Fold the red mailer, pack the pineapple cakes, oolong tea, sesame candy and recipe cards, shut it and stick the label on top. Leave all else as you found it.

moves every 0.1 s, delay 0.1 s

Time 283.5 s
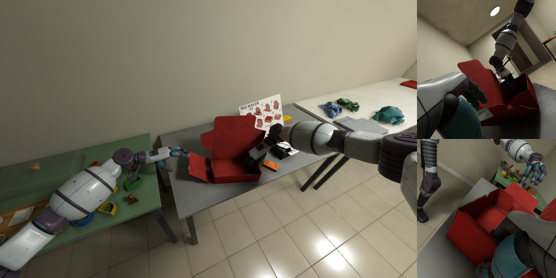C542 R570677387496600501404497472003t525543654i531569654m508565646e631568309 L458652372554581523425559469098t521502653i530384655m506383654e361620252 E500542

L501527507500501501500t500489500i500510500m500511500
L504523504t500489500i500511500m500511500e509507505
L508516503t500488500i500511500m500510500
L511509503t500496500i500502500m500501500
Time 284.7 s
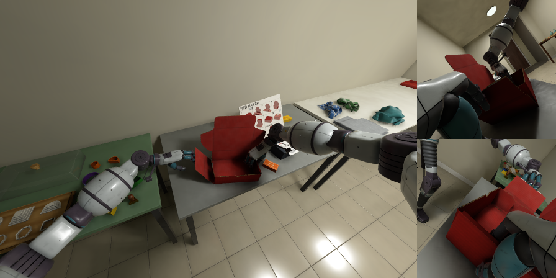C542 R570677387497600500404497472003t525543654i531569653m508565646e631568309 L472661377554581522425559470058t522480653i530403655m506402654e372628260 E500542

L518492502
L518494501t500501500
L518495502m500499500
L518496502
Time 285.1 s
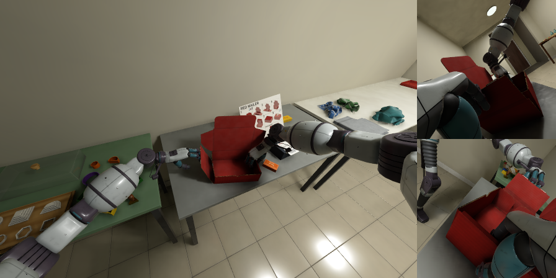C542 R570677387497600500404497472003t525543654i531569653m508565646e631568309 L480658377554581522424558470060t521482653i530402655m506402655e374628264 E500542

L520497501
L520498501
L515498501
hold
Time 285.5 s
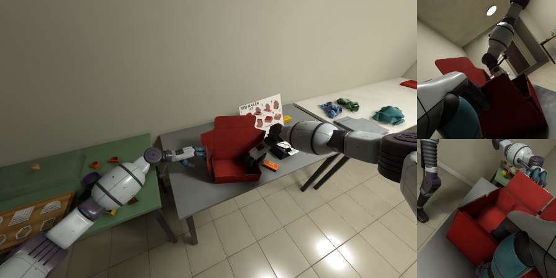C542 R570677387497600500404497472003t525543654i531569653m508565646e631568309 L487657378554581522425558470060t521482653i530402655m506402655e377629267 E500542

hold
hold
L502500500
L508499501
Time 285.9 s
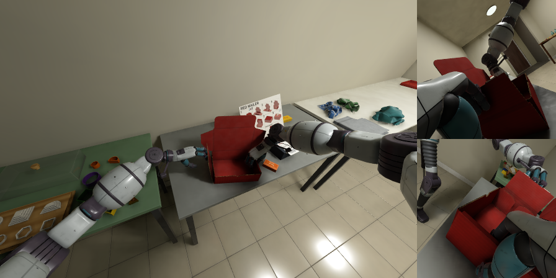C542 R570677387497600500404497472003t525543654i531569653m508565646e631568309 L488657378554581522425558470060t521482653i530402655m506402655e378629267 E500542

L515499501
L519499501e507500510
L519499502500501500500
L518500503500502500500
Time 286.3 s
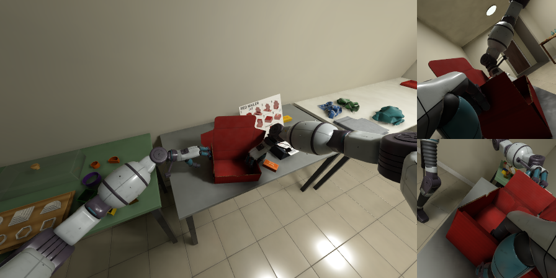C542 R570677387497600500404497472003t525543654i531569653m508565646e631568309 L495656379554581522424559471060t521482653i530403655m506402655e380629271 E500542

L518502503500503500500i499499500
L518504504500504500500i499497500
L517505506500505499500
L517507507500505499500i500494500
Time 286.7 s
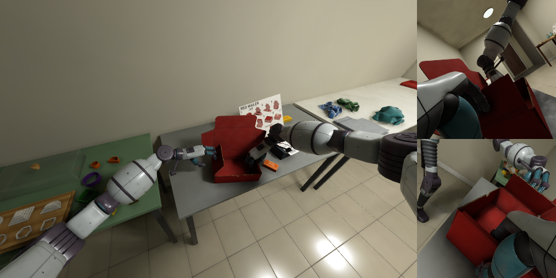C542 R571677387497600500404497472003t525543654i531569653m508564646e631568309 L502657380556581519423559475059t521482653i529406654m506401655e387631275 E500542

L516509507500505500500i501493501
L515509506500504500500
L513508505500504500500i501496501
L511507503
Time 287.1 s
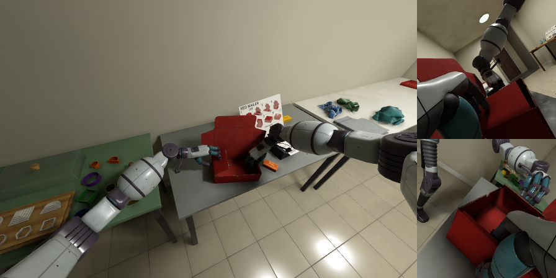C542 R570677387497600500404497472003t525543654i531569653m508564646e631568309 L508660383558580515423560480062t521482653i530399655m506402654e394633279 E500542

L509506502i500500499
L508505502500501500500i500502499
L507504502i500503499
L504503502i500502500
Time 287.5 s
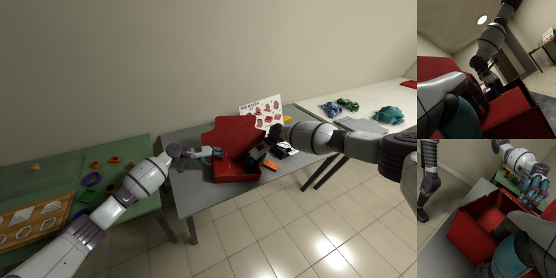C542 R570677387497600500404497472003t525543654i531569653m508564646e631568309 L511662383559580515422560481062t521483653i530400654m506402654e397634281 E500542

hold
hold
Lt500495500i500502500m500501500
L501503500499500502500t500493500i500503500m500502500
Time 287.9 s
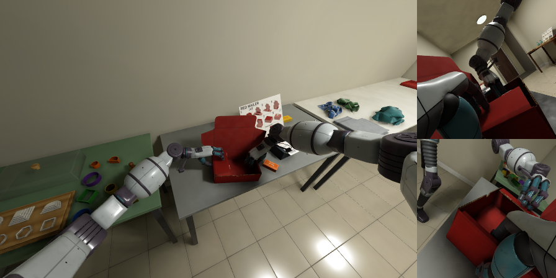C542 R571677387497600501404497472003t525543654i531569653m508564646e631568309 L511662384558580514422560481062t521484653i530402654m506402654e397634281 E500542

L501505501499501506500
L501506501498503509500
L501508500497504511500e495484519
L501509499497505512500t500497500
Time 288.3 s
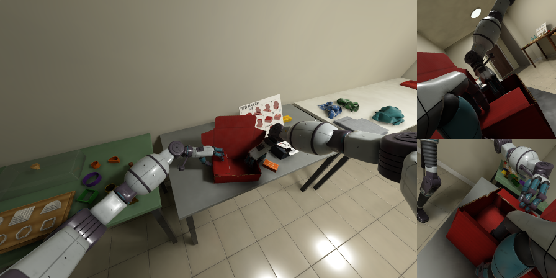C542 R570677387497600501404497472003t525543654i531569653m508564646e631568310 L511664384551585511417552482057t521479653i530404654m506401654e396631285 E500542

L502510500497505514500t501496500i500503500m500505500
L503510500497505514500m500504500
L504510500498505515500
L504512499498505515500
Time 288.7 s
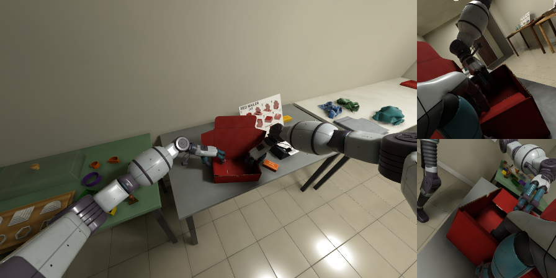C542 R570676387497600500404497472003t525543654i531569653m508564646e631568309 L511668383535594505407535487051t521476653i530406654m505404654e396625293 E500542

L504512500498505514500t500496500i500503500m500504500
L503513500498504512500
L503512500499503510500t500496499i500504500
L502508500500502506500t500494499i500504500m500503500
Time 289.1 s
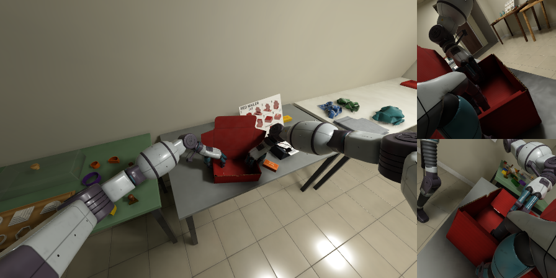C542 R570676387497600500404497472003t525543654i531569653m508564646e631568309 L512673383517598501402517492047t521475653i530408654m506408654e400620301 E500542

L501504501500501503500t500493499i500504500
Lt501492499m500503500
Lt500491499i500504500
Lt500490498i500505499m500503499
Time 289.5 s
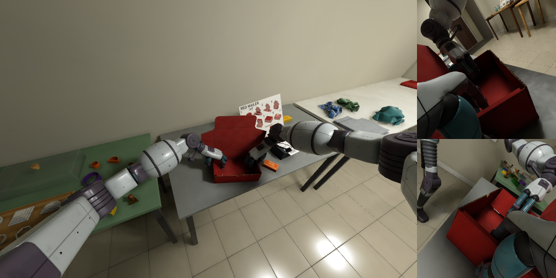C542 R570676387497600500404497472003t525543654i531569653m508564646e631568309 L512674383513599501401513493043t522474653i530411655m506410654e402618303 E500542

L501501500t500489498i500506499m500503499
Lt500488498i500506499m500504499
Lt501487498i500506499
hold
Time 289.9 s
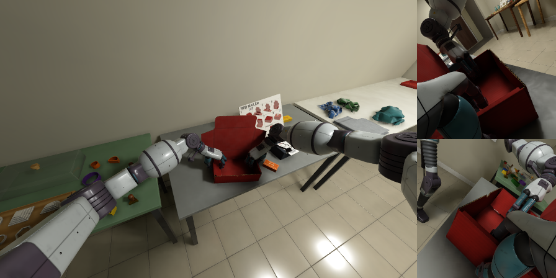C542 R571676387497600500404497472003t525543654i531569653m508564646e631568309 L512674383513599501401513493038t521472653i530414654m506413654e402618303 E500542

Lt501490498i500503499
Lt500494499i500500499m500499500
Lt500497500i500498500m500498501
L500502500t500499500
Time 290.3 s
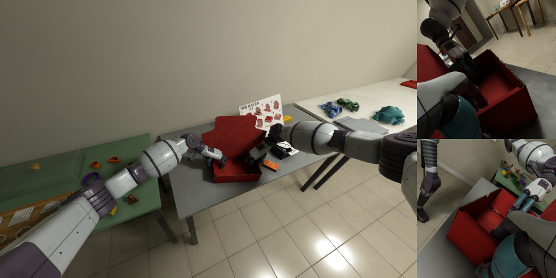C542 R571676387497600501404497472003t525543654i531569653m508564646e631568309 L511674383512599501401513493037t522471653i530414654m506413654e402618303 E500542

L497504499
L494505499
L492505499t500497500
L494504500t500498500m500501500
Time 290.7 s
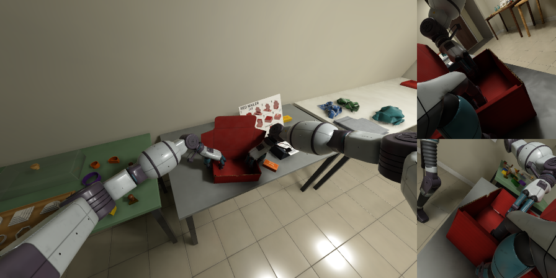C542 R570676387497600500404497472003t525543654i531569653m508564646e631568309 L510675382513599501401513493039t522471653i530413654m506412654e401619302 E500542

L497502500t500502501i500499501m501500500
hold
hold
hold
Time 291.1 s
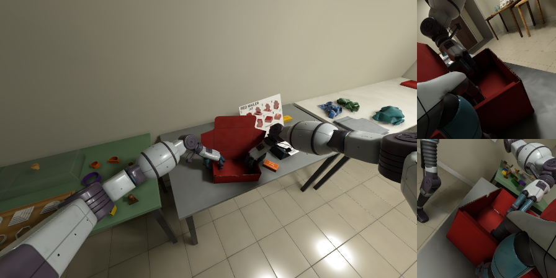C542 R570676387496600501404497472003t525543654i531569653m508565646e631568309 L509676382513599501401513493041t521472653i530411655m506411655e400619302 E500542

Lm499501500
hold
Li499501500
Lt501489500i500499500m500499500
L500501500t501483499i500501500m500501500
Lt501483499i501507501m500507502
Lt502482497
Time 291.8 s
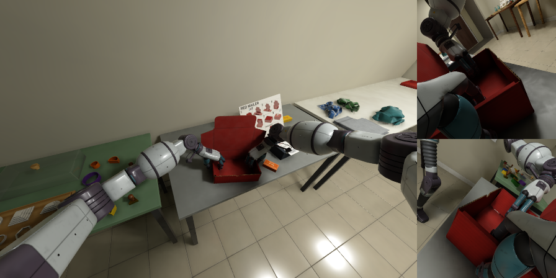C542 R570676387497600501404497472003t525543654i531569653m508564646e631568309 L509676382513599501401513493031t522462654i530412655m505412655e400619302 E500542

Lt502478495
Lt501477494
Lt501477493m500503499
Lt500476493
R497500500 Lt499476492
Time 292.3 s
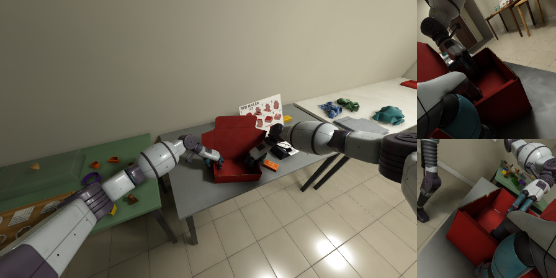C542 R571676387497600501404497472003t525543654i531568653m508564646e631568309 L508676382513599501401513493022t522456654i531414657m505414657e400619302 E500542

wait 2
Lt499486495i499505498m501506497
Lt500479493i500509500m500511499
hold
Lt500479492m500509499
Lt500478492
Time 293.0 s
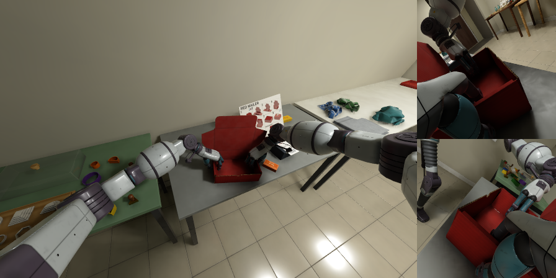C542 R571676387497600501404497472003t525542654i531568653m508564646e631568309 L508676382513599501401513493021t521457654i531416658m505416658e400619302 E500542

Lt500477492
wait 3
Lt500478492i499512497m501512497
Lt500477492i499513498
Lt500476492m500511498
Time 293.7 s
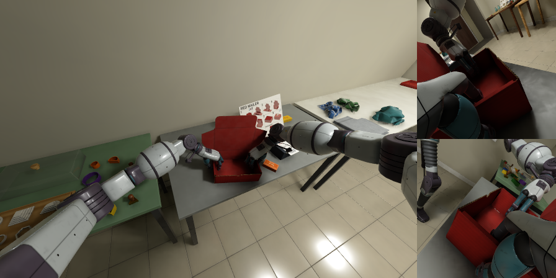C542 R571676387497600501404497472003t525542654i531568653m508564646e631568309 L508676382513599501401513493020t521457654i530417657m505417658e400619301 E500542

Li500511498
hold
Lt501475491
Li500509498
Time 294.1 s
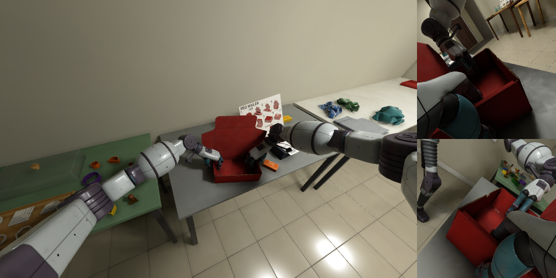C542 R571676387497600501404497472003t525542654i531568653m508564646e631568309 L509676382513599501401513493019t521458654i530419658m505418658e400619302 E500542

hold
hold
L501500500500500495500
L499500500500500491500
L499499499501500489500
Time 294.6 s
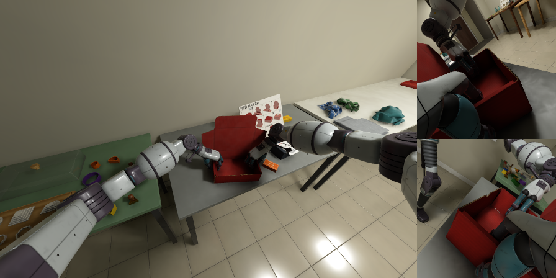C542 R571676387497600501404497472003t525542654i531568653m508564646e631568309 L508676382516599501401516493019t521458654i531419658m505419658e400620301 E500542

L500498499501500490500
hold
L503500501500500497500
Li500509498m501509497
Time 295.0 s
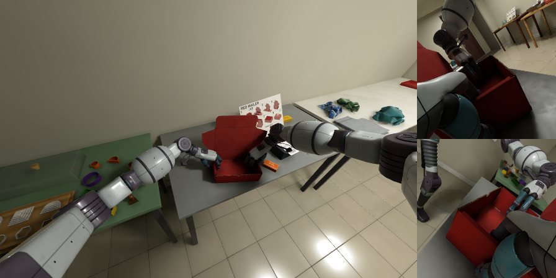C542 R571676387497600501404497472003t525542654i531568653m508564646e632568309 L508675382527596502404527493015t521455653i531420658m505420658e398623296 E500542

L503500500i499509498m501510497
Li499510497
Lm500510497
hold
